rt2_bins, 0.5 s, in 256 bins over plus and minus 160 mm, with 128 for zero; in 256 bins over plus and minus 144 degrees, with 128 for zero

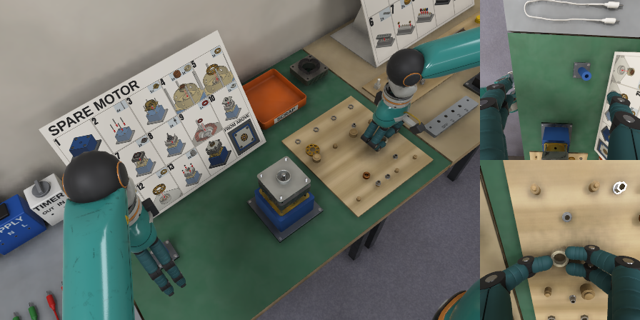R 441 -334 5, 0 0 -100, 24 97 0, 15, tips 0 -18 130, 12 14 131, -12 14 131. L 596 225 172, 0 0 -100, 97 -25 0, 126, tips 0 76 146, 12 -74 147, -12 -74 147. Base. Camera 277 262 778, 44 -36 -82, -75 -65 -11

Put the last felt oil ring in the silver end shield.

0 128 128 136 128 128 128 255 128 130 128 128 127 128 128 127 128 128 128 128 128 128 128 1 128 128 128 128 128 128 128 128 128 128 128 128
